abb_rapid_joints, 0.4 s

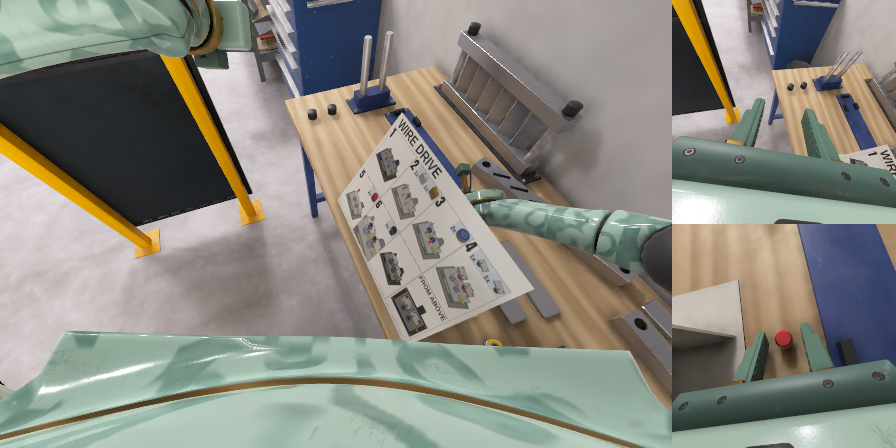R joints 55 41 -96 71 29 -18 -120, 556 -254 21, 62 25 -74, 38 -92 0, 40. L joints 94 46 -86 118 68 -94 -76, 564 180 430, 82 0 -57, 0 -100 0, 46. Torso joints 440. Base. Camera 102 2 660, 50 2 -87, 3 -100 0
T_ROB_R: MoveAbsJ [54.9,40.8,-96.1,70.9,29.3,-18.5,-119.9], vmax, fine, tool0;
T_ROB_R: g_MoveTo 39.7;
T_ROB_L: MoveAbsJ [94.0,45.6,-85.5,117.9,67.9,-93.6,-75.8], vmax, fine, tool0;
T_ROB_L: g_MoveTo 45.6;
Set_torso [439.7];
Set_base [0.0,0.0,0.0];

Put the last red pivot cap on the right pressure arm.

T_ROB_R: MoveAbsJ [54.3,40.2,-95.8,69.7,28.6,-17.8,-119.9], vmax, fine, tool0;
Set_base [0.0,-0.1,0.0];
